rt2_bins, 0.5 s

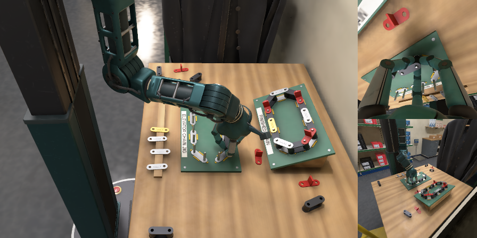R 356 -86 36, 0 8 -100, -91 -41 -3, 13, tips 0 -16 152, 12 7 151, -12 7 151. Base. Camera 177 -681 752, 4 71 -70, 100 -5 1

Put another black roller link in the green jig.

0 128 128 125 128 128 128 255 128 128 128 129 128 128 128 127 128 128 128 128
